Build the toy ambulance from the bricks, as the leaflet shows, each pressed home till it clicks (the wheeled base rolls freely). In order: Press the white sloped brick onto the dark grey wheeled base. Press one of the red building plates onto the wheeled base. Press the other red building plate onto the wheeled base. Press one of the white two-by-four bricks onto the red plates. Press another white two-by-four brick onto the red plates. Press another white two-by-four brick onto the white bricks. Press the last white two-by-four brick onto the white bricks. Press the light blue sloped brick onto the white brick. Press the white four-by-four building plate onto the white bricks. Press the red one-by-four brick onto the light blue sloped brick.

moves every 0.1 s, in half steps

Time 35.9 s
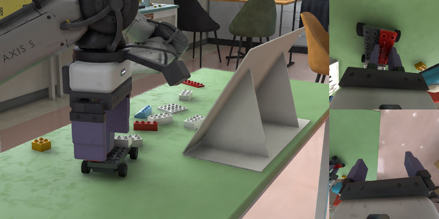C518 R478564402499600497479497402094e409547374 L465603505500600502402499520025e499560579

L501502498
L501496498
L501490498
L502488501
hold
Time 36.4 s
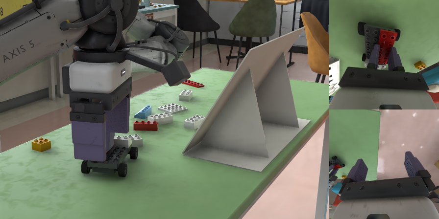C518 R478564402499600497479497402094e409547374 L465602505500600501402499520025e499559579

L500500500
hold
L498502499
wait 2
L504500502
L505502504
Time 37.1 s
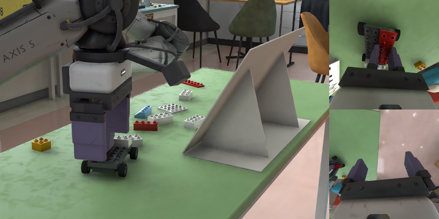C518 R478564402499600497479497402094e409547374 L465602505500600502402499520025e499559579

L506504507
L503506508
L501506507
L500506504
L499506502
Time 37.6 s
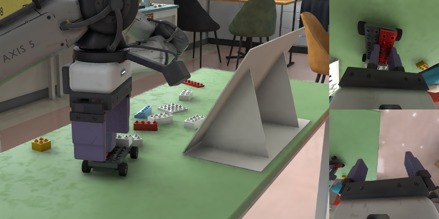C518 R478564402499600497479497402094e409547374 L466603506500600502402499520025e499559581

L499506502
L497508501
L495508502
L491508500
L488508501
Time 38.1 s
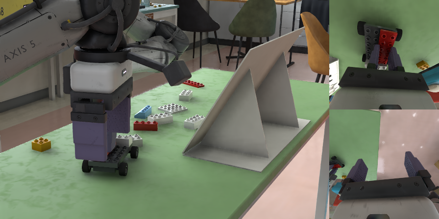C518 R478564402500600497479497402094e409547374 L466603507500600502402500520025e499560581

L491514500
L497518501
L497524501
L497530501
L499534502499498502500
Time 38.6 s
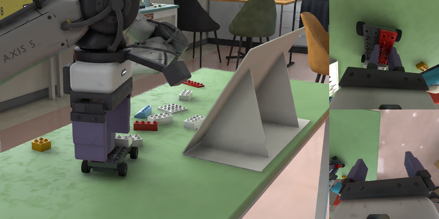C518 R478564402500600497479497402094e409547374 L466604506500600501402500520025e498560581

R497500501 L501534503497498501500
L500534504495498502500
L500536504493498501500
hold
hold
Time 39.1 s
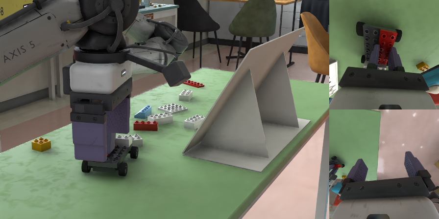C518 R478564402500600497479497402094e409547374 L466604506500600500402500520025e498560582

L500536500504498500500
L499536502512498499500
hold
L501532507
L500526509502500501500
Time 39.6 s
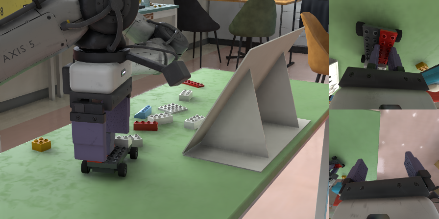C518 R478564402500600497479497402094e409547374 L466604506500600503402499520025e498560580

L500518509497500501500
L500512504
L499508502
L498506499
hold
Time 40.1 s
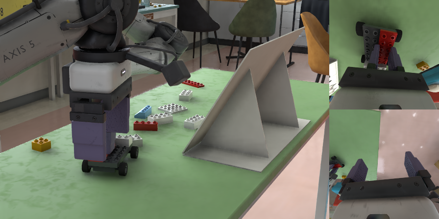C518 R478564402500600497479497402094e409547374 L466604507500600502402499520025e499560581

hold
hold
hold
L500506500497500501515
L500506500497500501508
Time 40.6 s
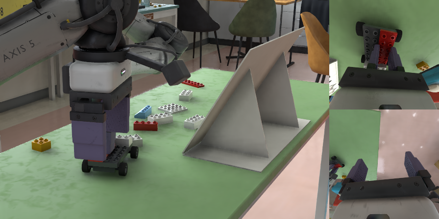C518 R478564402500600497479497402094e409547374 L466604507500600502402499520025e498560581

hold
hold
hold
hold
hold
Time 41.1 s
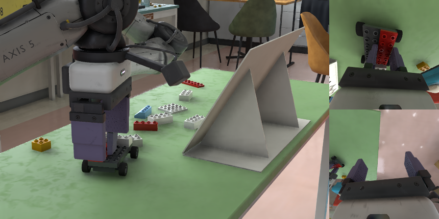C518 R478564402499600497479497402094e409547374 L466605507500600502402499520033e498560582

L497498501
L499492502
L501480503500498500500
L506468507500498500511
L512466523500496500500
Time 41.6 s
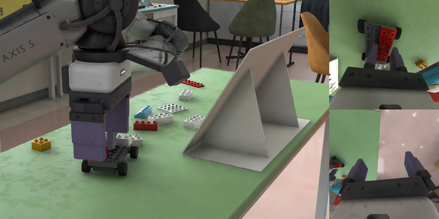C518 R478564402499600497479497402094e409547374 L466601507500600501402499519033e499559582

L519470540500494500500
L530482564502490501500
L540492586502488501500
L545498599500486500500
L546500602500486500500e473456622
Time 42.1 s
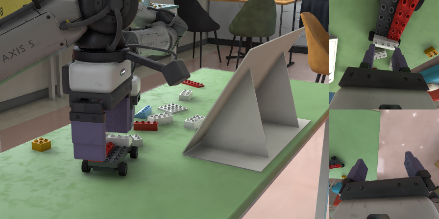C518 R478564402500600497479497402094e409547374 L474597525499600502400499510044e498552604

L544504601500486500500e464454618
L541508600500486500500e456454612
L539512599500486500500
L538514596502486501500
L542512596502484501500
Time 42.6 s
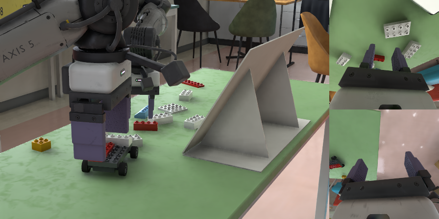C518 R478564402500600498479497402094e409547374 L485599551499600501400499497044e486540632

L548506598501484498500
L548504603501486498500
L545504604500486500500
L541506604500486500500
L537506602500486500500
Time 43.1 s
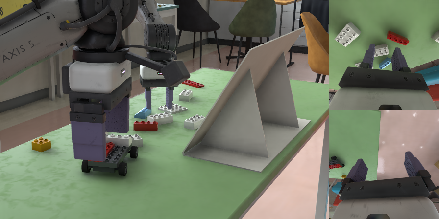C518 R478564402500600498479497402094e409547374 L496600575499600501401499485044e470528651

L536506604500486500500
L536504606500484500500
L534502610503484499500
L529502610503486499500
L529502610500486500500
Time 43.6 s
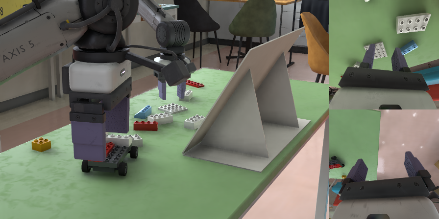C518 R478564402500600497479497402094e409547374 L506601606498600502404499471044e456518660

L529502610500486500500
L530504608500486500500
L527508605500484500500
L526508602500484500500
L526504604503486499500
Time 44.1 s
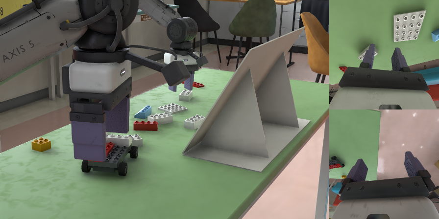C518 R478564402500600497479497402094e409547374 L513603634498600501409498458044e449514662

L527506606503486499500
L527510606502486501500
L525510606500486500500
L524506607501486498500
L523504609501484498500
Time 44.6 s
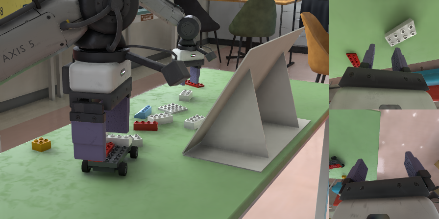C518 R478564402500600497479497402094e409547374 L520604662498600501415499447044e450515662

L522504607502484501500
L519504603502486501500e533520486
L515506597500488500500e539522482
L513508583501490498500
L509514563502492501500
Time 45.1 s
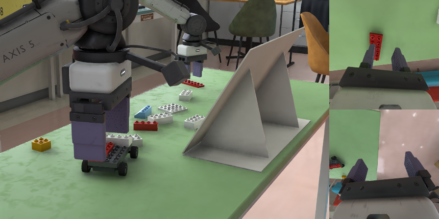C518 R478564402500600497479497402094e409547374 L524606688498600501422499437044e459521658

L504518539502494501500
L503522519
L501520507
L502514501
L503508499
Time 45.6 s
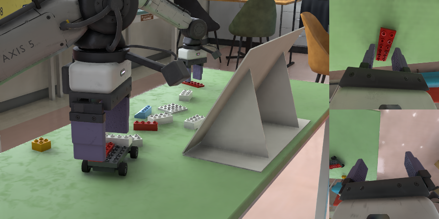C518 R478564402499600497479497402094e409547374 L525610694497600501424499435044e464526655

hold
hold
hold
L499502502500502500500
L502506501500504500500
L502508501
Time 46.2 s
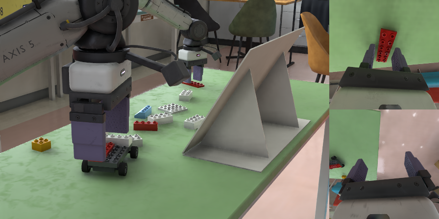C518 R478564402499600497479497402094e409547374 L525611694497600501423499436044e464527654

L500508500
L500506500
hold
hold
L502500501500500500471
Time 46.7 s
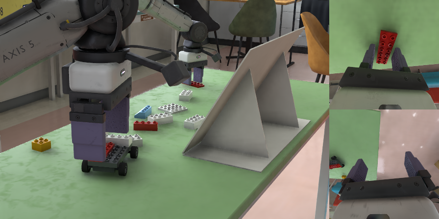C518 R478564402499600497479497402094e409547374 L525612694497600501423499436044e465528653

hold
L500500500
hold
hold
hold
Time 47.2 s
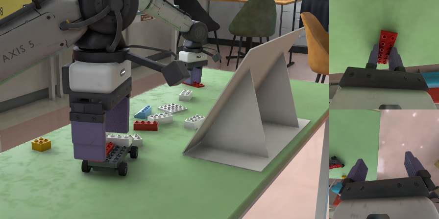C518 R478564402499600497479497402094e409547374 L525612694497600501423499436028e465528653

hold
hold
hold
L500496500
L500488500
L500478500
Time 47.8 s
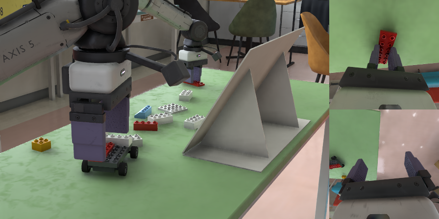C518 R478564402499600497479497402094e409547374 L525611694497600501423499436025e465527654

L502472501
L502470501
L502472501
L500478500
L500486500
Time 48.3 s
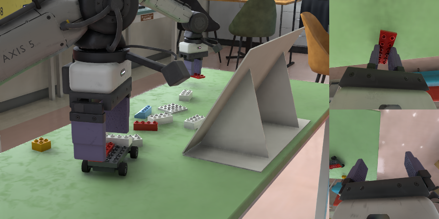C518 R478564402499600497479497402094e409547374 L525604694497600502423499436025e462523656

hold
hold
hold
hold
L497500488500502500500
L492500474500504500500
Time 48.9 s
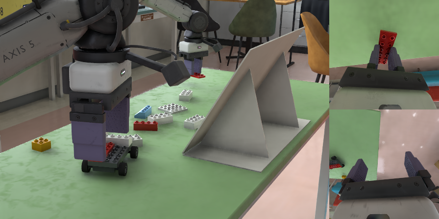C518 R478564402500600497479497402094e409547374 L525604692497600501422499437025e461522657

L484498453500506500500
L478498431500508500500
L478494413500512500500
L477492400498514499500
L474492392497514501500
